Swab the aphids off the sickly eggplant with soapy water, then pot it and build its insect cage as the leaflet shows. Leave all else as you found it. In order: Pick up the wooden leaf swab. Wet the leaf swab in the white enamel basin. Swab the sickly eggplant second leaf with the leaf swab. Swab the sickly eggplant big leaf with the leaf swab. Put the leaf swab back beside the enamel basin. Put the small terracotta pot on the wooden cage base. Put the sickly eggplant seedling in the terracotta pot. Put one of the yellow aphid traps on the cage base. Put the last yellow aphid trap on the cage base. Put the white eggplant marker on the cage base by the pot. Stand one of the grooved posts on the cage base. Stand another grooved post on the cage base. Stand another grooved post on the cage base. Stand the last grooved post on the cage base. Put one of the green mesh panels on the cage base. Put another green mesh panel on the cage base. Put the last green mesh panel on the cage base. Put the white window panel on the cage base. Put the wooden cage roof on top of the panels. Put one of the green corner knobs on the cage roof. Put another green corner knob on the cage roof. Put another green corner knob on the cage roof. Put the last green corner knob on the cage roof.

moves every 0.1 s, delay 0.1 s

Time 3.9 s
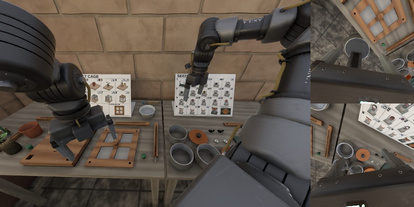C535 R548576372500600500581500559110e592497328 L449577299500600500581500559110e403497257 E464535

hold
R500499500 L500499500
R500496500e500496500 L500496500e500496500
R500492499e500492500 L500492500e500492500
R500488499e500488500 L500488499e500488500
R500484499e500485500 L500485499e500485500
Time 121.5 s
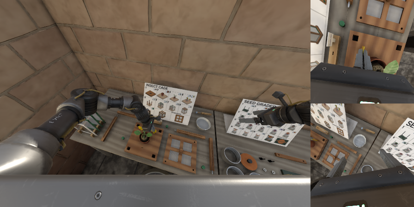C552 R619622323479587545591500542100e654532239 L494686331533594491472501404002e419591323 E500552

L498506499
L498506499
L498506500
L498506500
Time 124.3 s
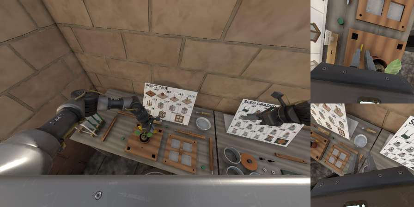C552 R618625324474586544592507540024e655537241 L492684332533594491473500404014e417590324 E500552

R480545508494503511500 L490459504
R475550508494501511500 L491452505
R470549509494500510500 L494446504e487463509
R465545509494499508500 L496444502e489461508
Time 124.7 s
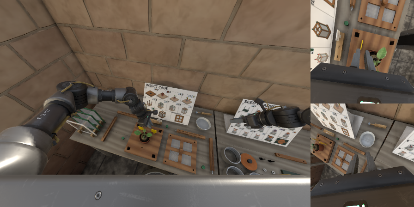C552 R608644327462585537590525536024e655565246 L488665333533594491473500404014e410578326 E500552

R460541510494497507500 L497443500e492461507
R455538509494495506500 L500443500
R452536508494494506500 L499444500
R451532506494494505500 L493446498
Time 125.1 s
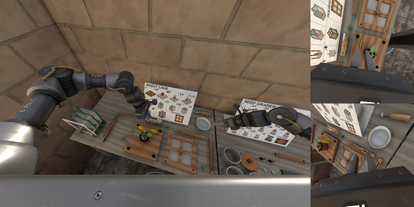C552 R591660331452583527585536539024e647590257 L488642333533594491473500404014e407563329 E500552

R450530506494493504500 L483449496500499500500
R449527507495491502500 L466458495500494501500
R448524507496490501500 L451470496500488502500e455476483
R447521507496489500500 L444483497501482502500e451484477
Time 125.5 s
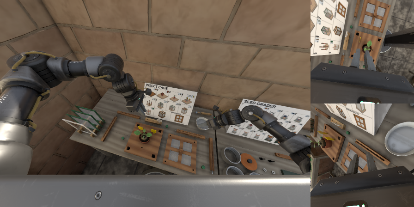C552 R567673334445582513577544547024e633605270 L473623332532595496484501401014e394550325 E500552

R447518506496488499500e463519538 L443492499501477502500e450492474
R447516504496487498500e461514539 L444498503501475502500e452498471
R446514503497486497500 L445500507501475501500e453500469
R444513502498484495500e455505544 L444502508502476500500e455502465
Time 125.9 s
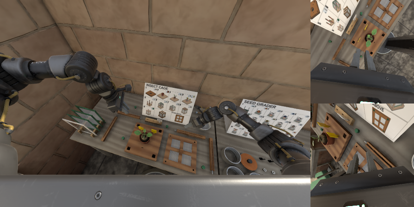C552 R548680336446584500569545557024e617612286 L452623333530595507515503401014e374549313 E500552

R444510504500483493500e454497548 L444501509502477499500
R445508507501481490500e448490553 L442501508502477499500
R448502513503479487500e441477555 L442498506502478498500
R453499518505478484500e434466556 L440499502503478497500
